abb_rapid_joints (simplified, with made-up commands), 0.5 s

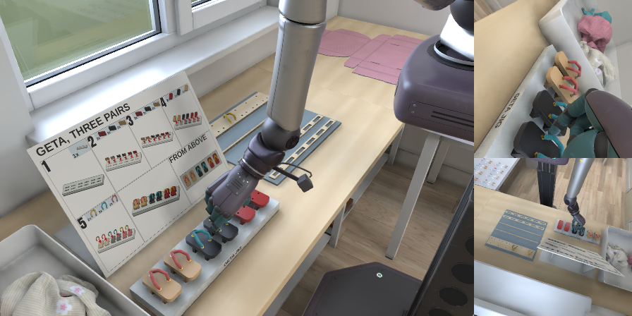R joints -47 72 -6 105 -21 -41 -22, 397 348 65, 35 -2 -94, 11 99 2, 17, tips 14 24 125, 15 68 126, 6 44 65, -10 42 58, -22 41 53. Torso joints 864. Base. Camera 58 839 703, 41 -67 -61, -85 -52 0
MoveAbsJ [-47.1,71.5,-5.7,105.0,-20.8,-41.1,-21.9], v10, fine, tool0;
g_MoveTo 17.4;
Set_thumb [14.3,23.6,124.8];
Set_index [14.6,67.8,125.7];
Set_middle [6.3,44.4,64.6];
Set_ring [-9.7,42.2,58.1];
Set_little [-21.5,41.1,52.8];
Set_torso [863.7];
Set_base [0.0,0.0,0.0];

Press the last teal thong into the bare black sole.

MoveAbsJ [-47.1,71.0,-5.7,105.4,-20.9,-40.9,-21.9], v10, fine, tool0;
g_MoveTo 2.4;
Set_thumb [15.6,32.6,122.5];
Set_index [15.8,59.1,123.8];
Set_middle [6.2,44.6,65.1];
Set_ring [-9.7,42.3,57.9];
Set_little [-21.2,40.7,53.3];
Set_base [0.0,0.1,0.0];
